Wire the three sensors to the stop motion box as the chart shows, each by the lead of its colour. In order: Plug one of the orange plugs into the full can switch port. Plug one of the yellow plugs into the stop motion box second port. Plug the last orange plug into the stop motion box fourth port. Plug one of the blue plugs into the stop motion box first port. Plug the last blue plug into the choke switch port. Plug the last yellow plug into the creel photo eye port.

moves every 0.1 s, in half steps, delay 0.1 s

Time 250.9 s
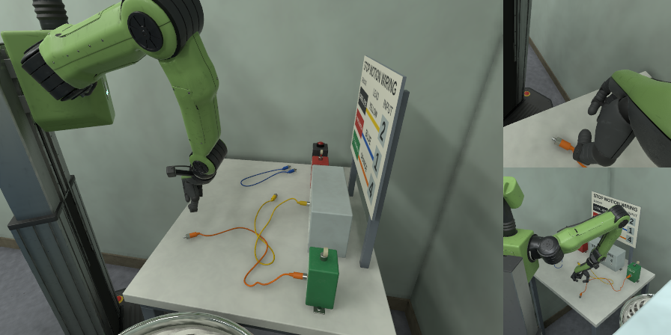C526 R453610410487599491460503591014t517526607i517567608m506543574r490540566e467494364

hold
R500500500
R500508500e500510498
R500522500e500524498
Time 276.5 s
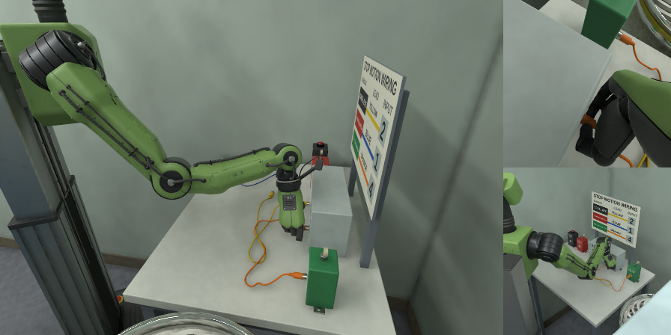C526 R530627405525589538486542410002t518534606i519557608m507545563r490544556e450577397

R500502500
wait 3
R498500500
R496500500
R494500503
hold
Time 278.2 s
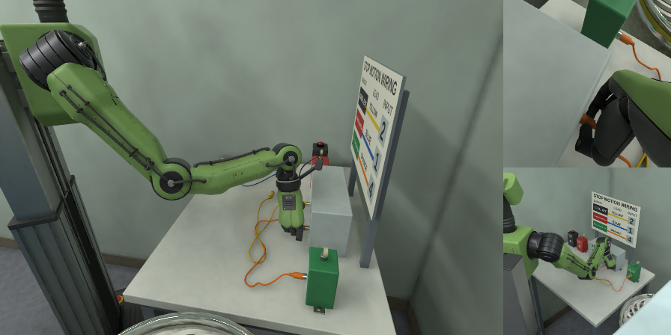C526 R530627405525589538486542410002t518534606i519557608m507545563r490544556e449578397

hold
R498498500
hold
hold
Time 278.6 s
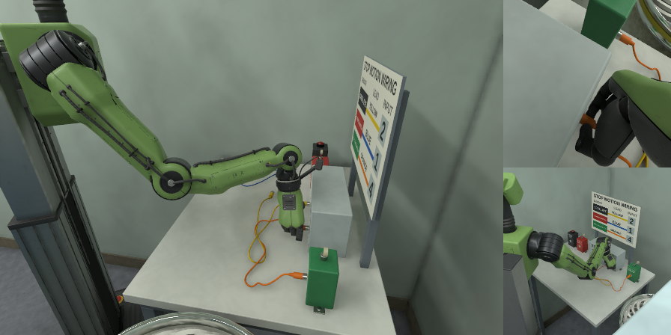C526 R530627405525589538486542410002t518534606i519557608m507545563r490544556e449578397

hold
Rt500506497i502492495
Rt500502499i500497499
Rt500499500i500501500
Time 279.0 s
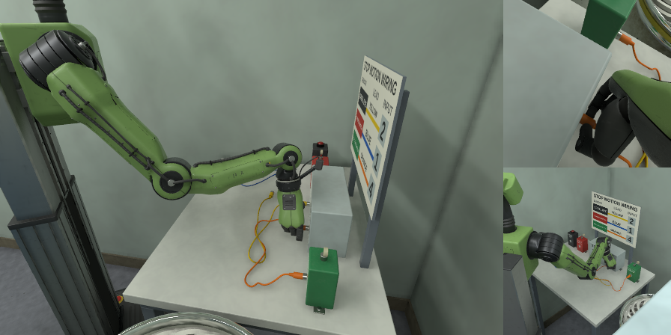C526 R530627405525589538486542410002t518534606i519557608m507545563r490544556e449578397

Rt500497501i499502500
Rt500496500i500503499
Rt500495499i500504499m500500501
Rt499494499i499508499m500499505r500498504
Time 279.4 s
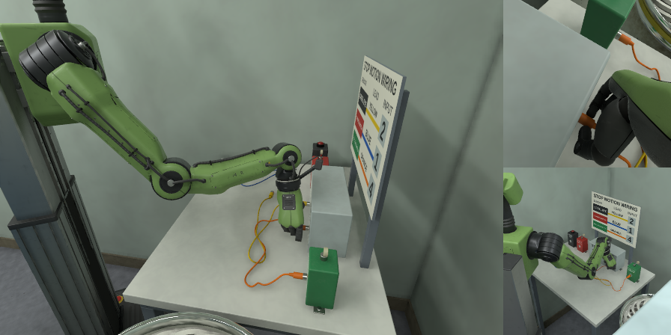C526 R529627405525589538486542410009t519529606i518561608m507545563r490544556e449578396

Rt499497500i499507500m500498507r500499505
Ri499504500m500499507r500499505
Rm500500505r500499505
Rm500500504r500499504
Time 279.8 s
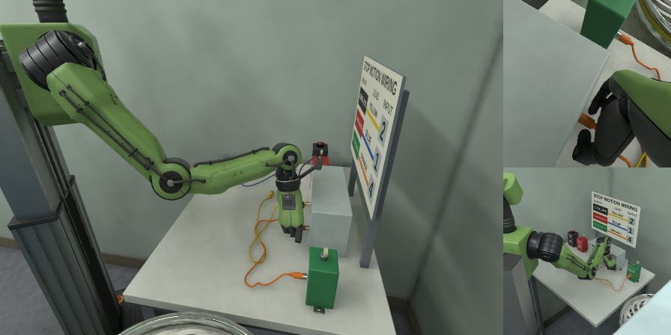C526 R530627405525589538486542410014t518526606i517568607m507544572r490542562e449578396

R496496498r500499504
R491490495498500500500r500499502
R489482493
R489476491496500500500
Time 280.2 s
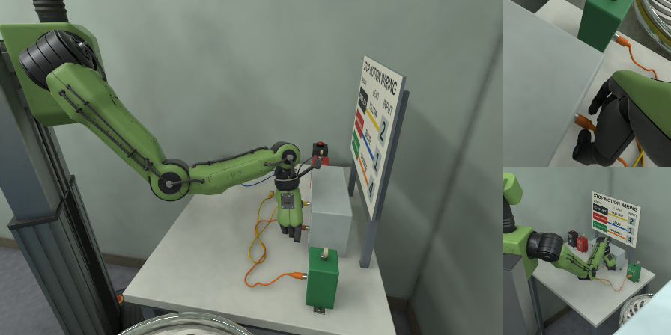C526 R528625404525590537486541410014t518526606i517568607m507544574r490540566e448578395

R485474491
R481474492496500502500
R477474494496500502500
R478474496
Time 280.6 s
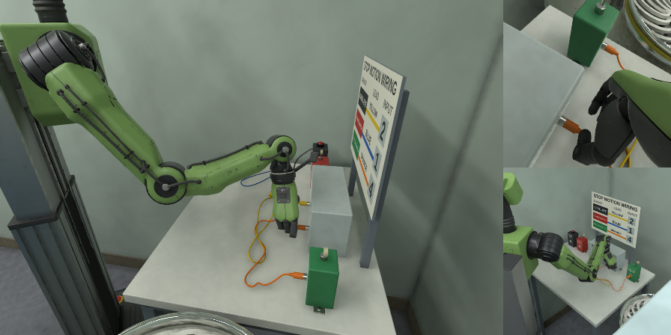C526 R524619403524591534486538409014t518526606i517568607m507544574r490540566e447579393

R478478498498500500500
R482484498498500500500
R488492499
hold
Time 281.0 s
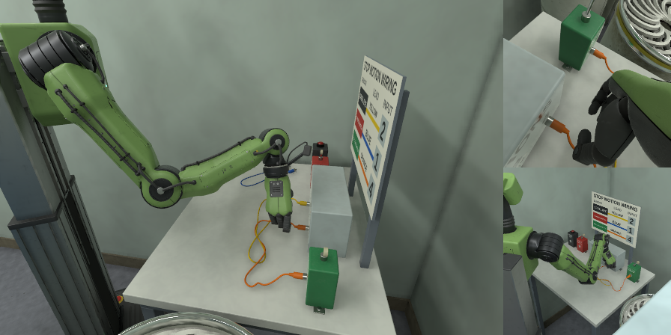C526 R521616402524591533486537408014t518526606i517568607m507544574r490540566e445580391

hold
hold
hold
R494498482496502498500
R488496461492504497500
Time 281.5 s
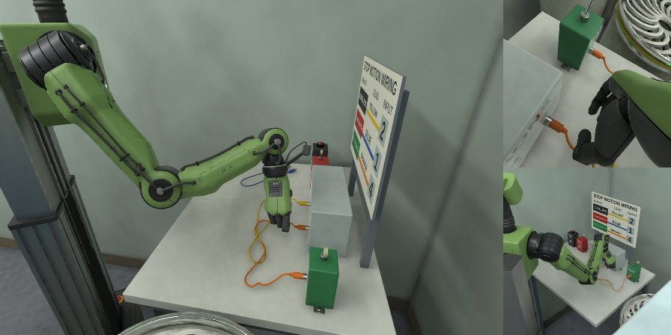C526 R520616401524592532486536408014t518526606i517568607m507544574r490540566e444581390

R483496445489506493500
R482494439487508491500
R480494438487508491500
R480494436485508493500
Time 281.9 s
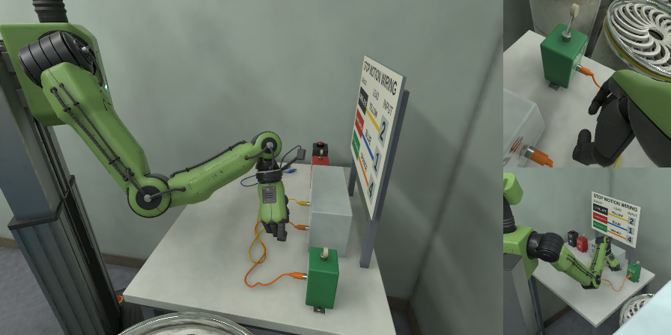C526 R517615388531592523483529406014t518526606i517568607m507544574r490540566e439581381

R474492432483506493500
R469490426481506494500
R463490423481508494500
R461492423479508494500
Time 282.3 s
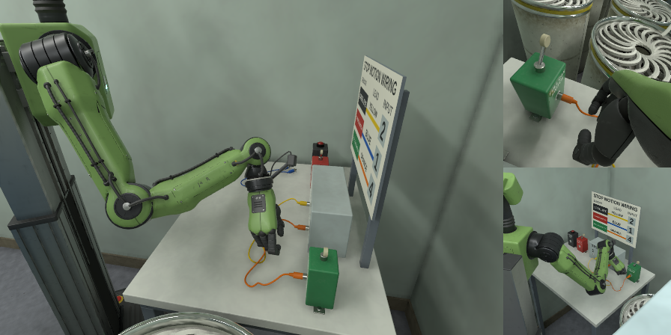C526 R511613372536593509479518404014t518526606i517568607m507544574r490540566e432580369

R459496423480508496500
R461500423480510498500
R461500421478510500500
R461500421478508502500
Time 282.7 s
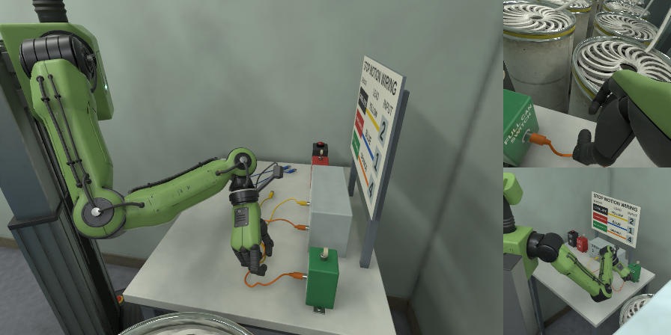C526 R503613355538592493473504404014t518526606i517568607m507544574r490540566e425575356

R463500427480508502500
R466498435482508500500
R473494442484506499500
R478492452486506501500
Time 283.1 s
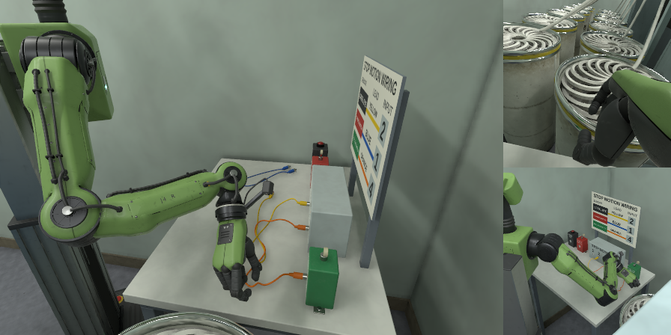C526 R496612341538590478468491406014t518526606i517568607m507544574r490540566e419569347

R487494471
R495498490496502500500
hold
hold
hold
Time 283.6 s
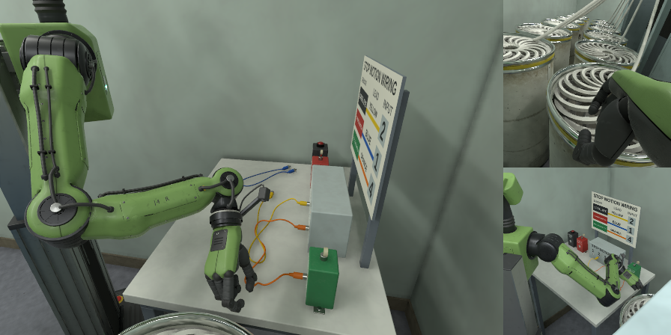C526 R494612337537589474467487407014t518526606i517568607m507544574r490540566e419568345

R500500500 B500500505
B500500514
B500500526
B500500536
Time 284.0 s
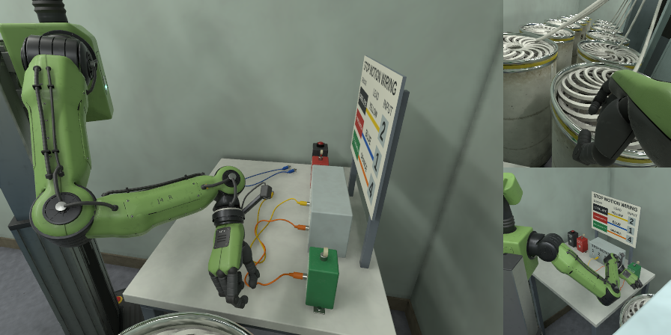C526 R498612341538589476470487405014t518526606i517568607m507544574r490540566e422568347

B500500546
R500498504500498500500 B500500555
B500500562
R500500502 B500500568
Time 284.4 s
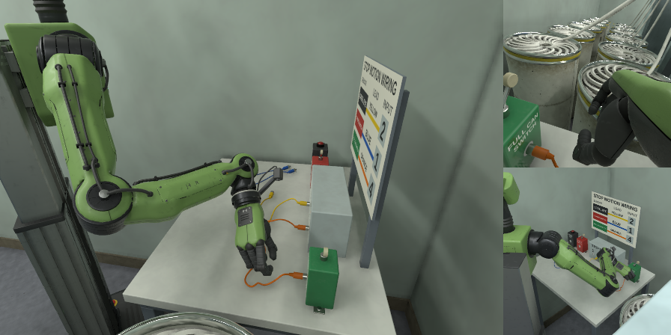C526 R511612363541589482486487402014t518526606i517568607m507544574r490540566e435568357

B500500574
R500500502 B500500579
B500500581
R500498502 B500500582
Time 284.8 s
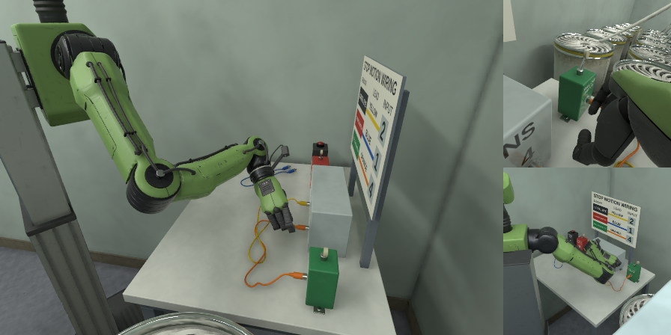C526 R524612398544589492508487401014t518526606i517568607m507544574r490540566e452568375

B500500582
B500500581
B500500578
B500500574
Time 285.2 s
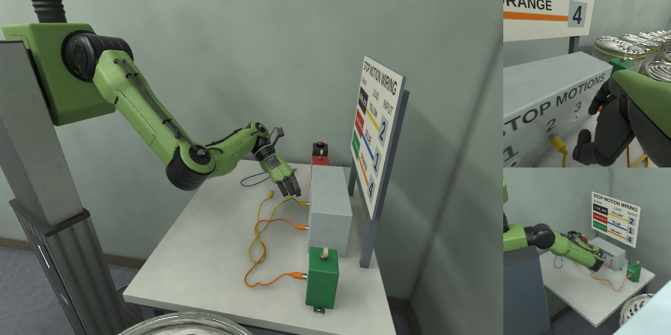C526 R530612437545589502531487406014t518526606i517568607m507544574r490540566e465568397

B500500568
B500500562
B500500554
R500500498 B500500545
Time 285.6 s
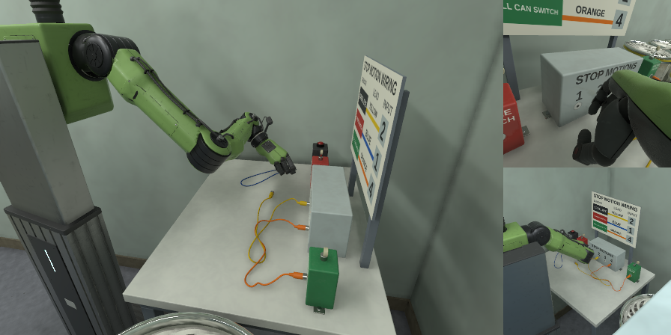C526 R527612468544589511548487413014t518526606i517568607m507544574r490540566e470568417

B500500535
B500500525
B500500514
R500502498500502500500 B503500505
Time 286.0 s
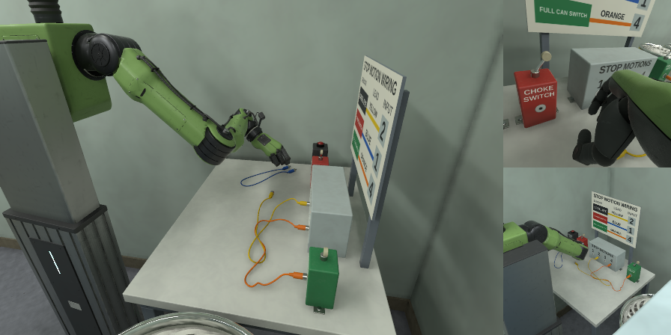C526 R524612480543589514555487417014t518526606i517568607m507544574r490540566e472567425

B514500500
B530500499
B543500500
B547500501
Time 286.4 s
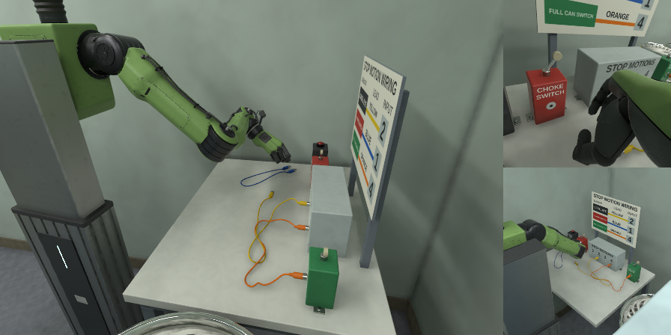C526 R527612490543589514554487417014t518526606i517568607m507544574r490540566e475568436

B542500501
B528500500
hold
hold
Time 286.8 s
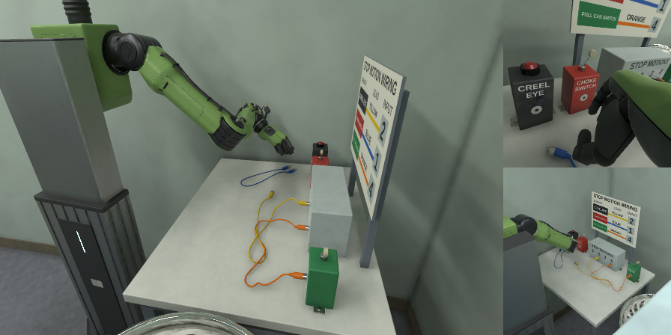C526 R531612504543590513554487417014t518526606i517568607m507544574r490540566e478568448

hold
hold
hold
hold
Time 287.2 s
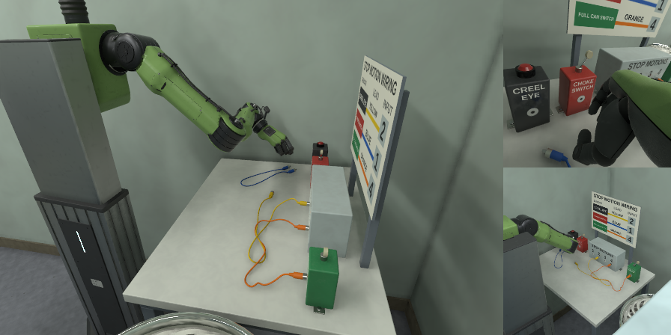C526 R531612502543589514554487417014t518526606i517568607m507544574r490540566e478568447

hold
hold
hold
hold
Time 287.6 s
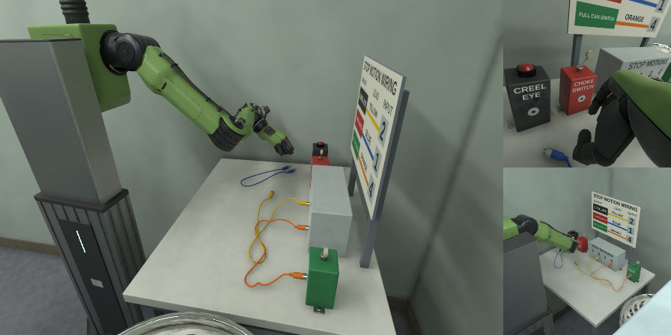C526 R530612502543589514554487417014t518526606i517568607m507544574r490540566e478568447

hold
Rt500499502i500502504
Rt500492511i498511513
Rt500480517i497525517
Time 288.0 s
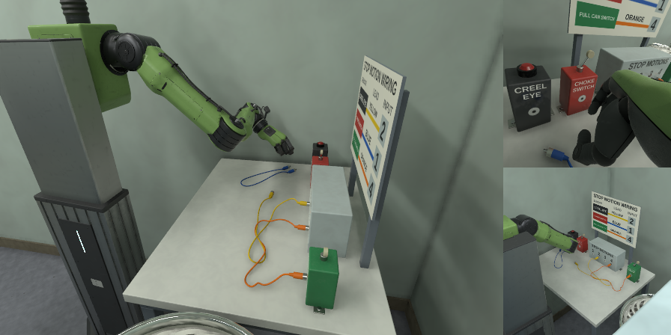C526 R531612502543589514554487417019t518524611i516572614m507544574r490540566e478568447

Rt501471514i499532510
Rt498471505i500520503
Ri501511498
hold
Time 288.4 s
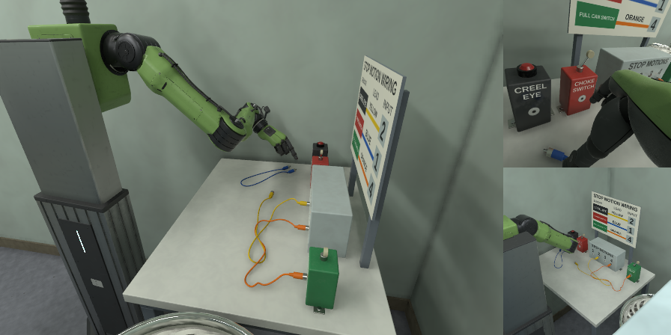C526 R531612502543589514554487417068t516490624i515603625m507544574r490540566e478568447

Rt499498499
hold
hold
hold
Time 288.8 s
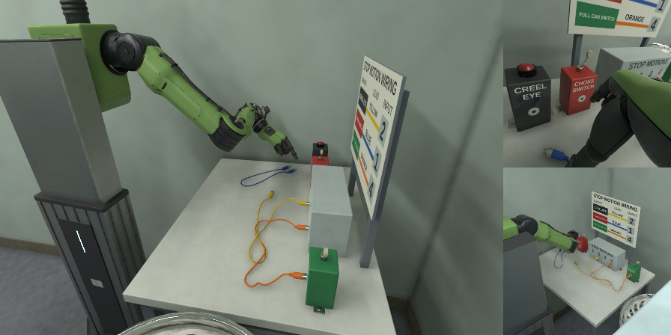C526 R531612502543589514554487417071t515488623i515604624m507544574r490540566e478568447

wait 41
R504508504502500500500t500508502i500497501
R509518509506500501500t500518501i500488501
R511528513508502503500t500516501i500488501
R511532515510502503500t500512500i500489500
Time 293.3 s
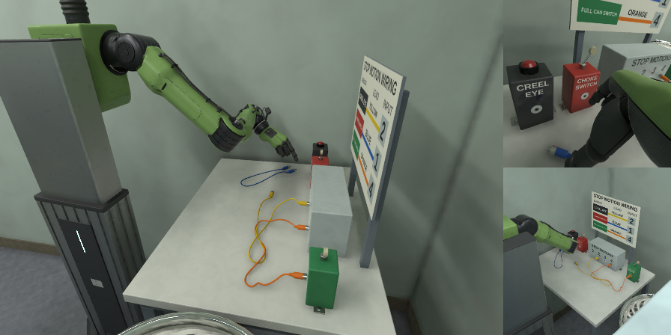C526 R532615504542589517554490416050t516503624i515593626m507544574r490540566e477569449

R511534515510500503500t500513500i500490500
R511534515508500503500t500514500i500489500
R511536513507500505500t500512500i500490500
R509536511505498506500t500509500i500489500
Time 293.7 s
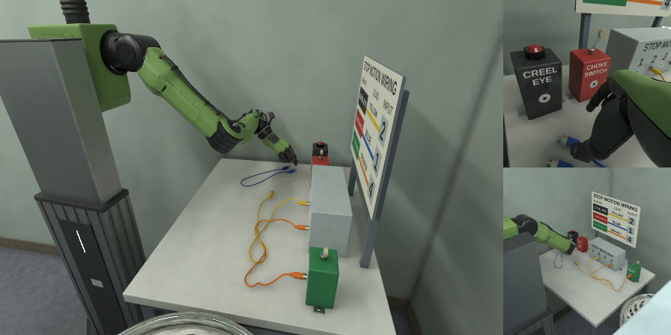C526 R535623507539589522554497416028t515518624i515580626m507544574r490540566e475572452

R509532509503498506500t500508500i500488500
R507528507503498506500t500502500i500493500
R504516504t500504499i500494499m500500499
Rt500502500i500496500m499500500
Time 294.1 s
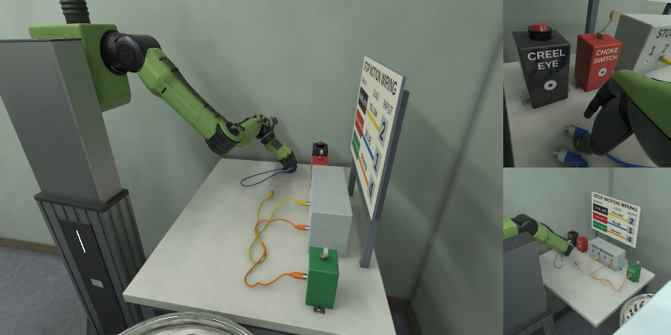C526 R536629509536590524555500416016t515525624i515569626m507544574r490540566e474574454

R500500500500500500500t500503500i500496500
Rt499500500i500498500m500500501
Rt500502500
R500504498t500504499i500495499
R500508496502498500500t500502500i499500500
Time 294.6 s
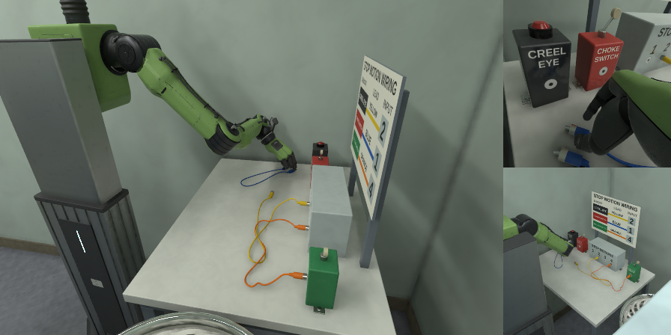C526 R536629509536590524555500416012t515527624i515565625m506543574r490540566e474574454

R502510496t500503499i500496499m500500499
R502510498t500499500i500502500m499500500
R502512498500500502500
R500510500500502502500t500498501m500500501
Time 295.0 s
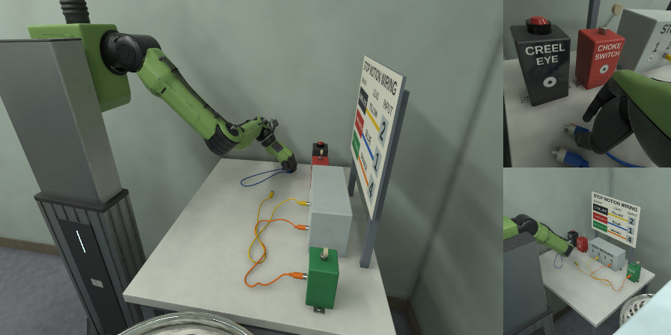C526 R536631508535590525555501417009t515530624i515564625m506543574r490540566e473574453

R500508500500502502500
R500508500
R500506500
R500504500500500502500
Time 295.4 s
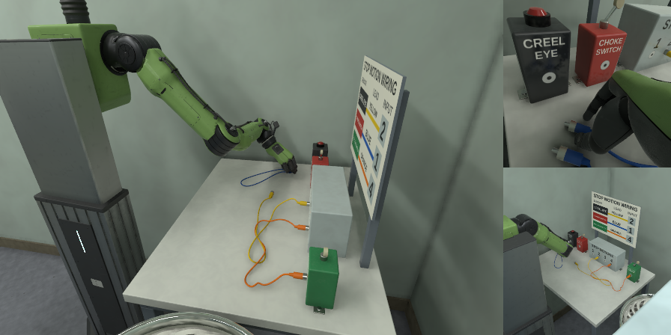C526 R537633508534591525555502416011t515528624i515565625m506543575r490540566e473575454

R500500500500500500500
hold
hold
Rt499500500
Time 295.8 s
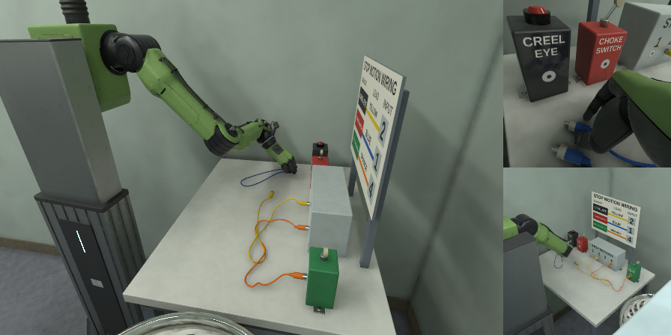C526 R536633508534591525555502416010t515529624i515565625m506543575r490540566e473575454

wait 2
Rt499505500i500496500
R498502498t500505500
R498504498498500502500t500505500i500496500
Rt499505500i500496500
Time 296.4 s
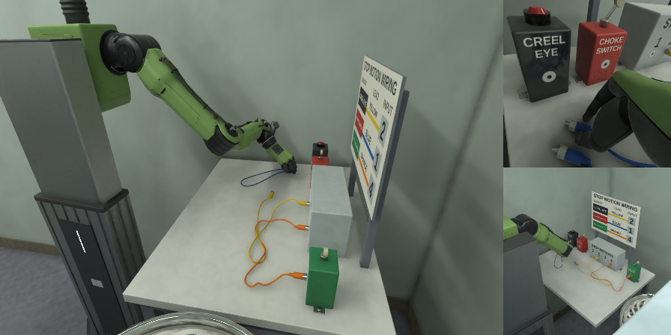C526 R536633508534591525555502416006t516532625i516562625m506543575r490540566e473575455

R500504498t499505500i500496501
Rt499506499i501496500
Rt499505498i501497498m500500499
Rt499509497i501492497m500500497r500500498
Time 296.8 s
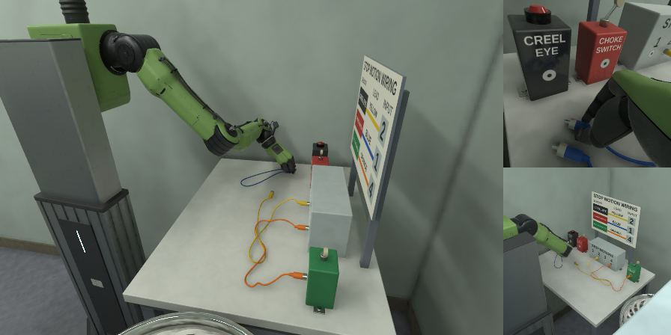C526 R536633508534591524555502416002t517534625i516559626m506543575r490540566e473575455

Rt500514495i502488495r500500497
Rm500500497r500500497
Rm500500497r500500497
Rm500500497r500500497
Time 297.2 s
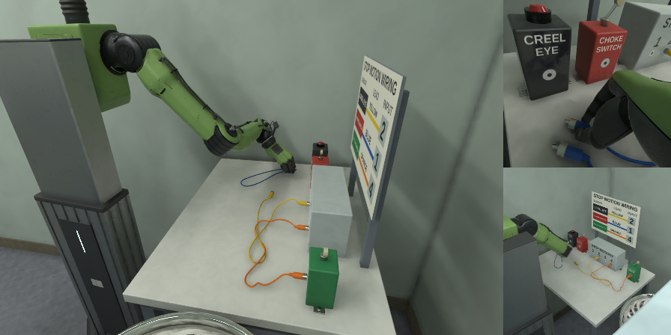C526 R536633509534591524555502416001t517535624i516558625m506544571r490540563e473575455

Rm500500497r500500497
R502494496e500490498
R502478496m500500497r500501497e500474498
R502460498t500511497i501491497m500500497e502460498
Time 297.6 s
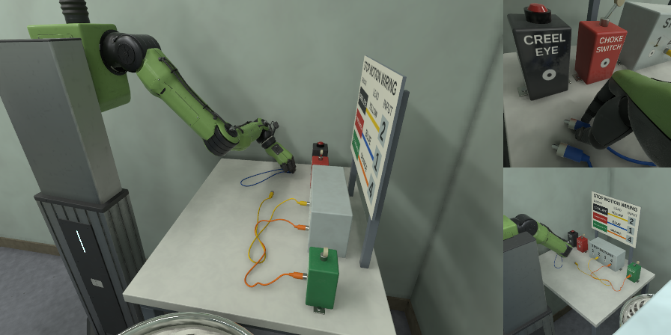C526 R536632508534591524555502416001t516535624i516558625m506544568r490540559e473573455

R500446498t500507498i500494498m500500497e502454498
R500442498t500506499i500496499m500501498r500502499e504452498
R500446500m500501500r500501500e502452498
R500452500i501495499m500500501r500500501e500454500
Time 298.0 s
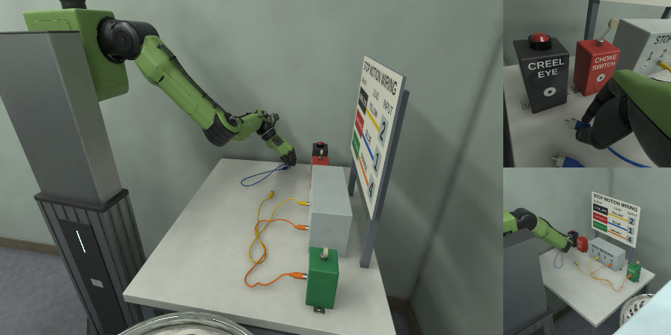C526 R536621508534591524554501416002t516535625i516559625m507545564r490542557e473562454

R500456500e500456500
R500466498e496458500
R500482500
hold
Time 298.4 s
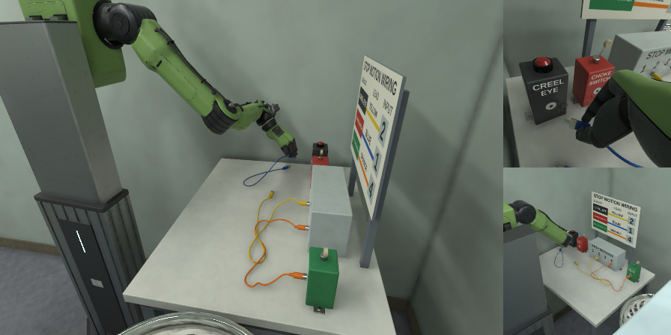C526 R536613508534591524555502416001t516535625i516560626m507544565r490542558e473554455

hold
hold
R500498500
hold
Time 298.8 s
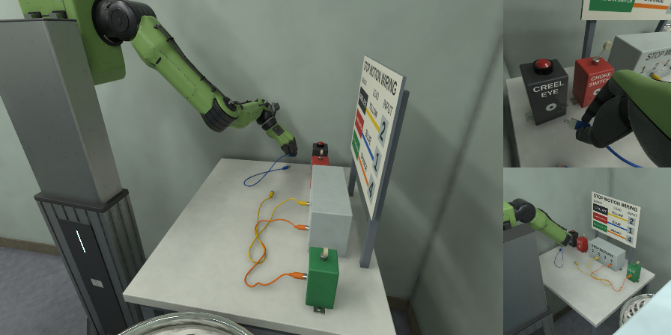C526 R536613508534591524555502416001t516535625i516560626m507544565r490542558e473555455

Rt501505498r500500501
R488504501504508502500
R474512502506516501500
R460520502508524503500
